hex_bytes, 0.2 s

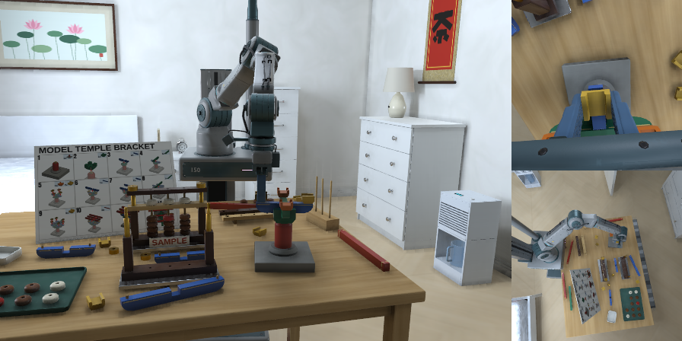R 17 280 1052, -1 100 0, 0 0 100, 31. Base. Camera 1217, 0 20 98, 100 -1 0

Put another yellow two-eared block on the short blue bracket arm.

7FF80181F800800800C44800800800
